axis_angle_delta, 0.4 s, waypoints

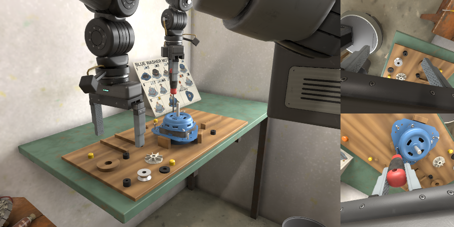R 561 -183 248, 3 1 -100, -77 63 -1, 31. L 420 271 205, 0 0 -100, 100 1 0, 110. Base. Camera 39 647 430, 51 -80 -32, -84 -54 -1

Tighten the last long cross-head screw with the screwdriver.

right position: 0.0 -0.1 0.2; rotation: 0.07 0.19 0.98 2.6; gripper: 0.0
left position: 0.0 0.0 0.0
base: 0.0 0.0 0.0
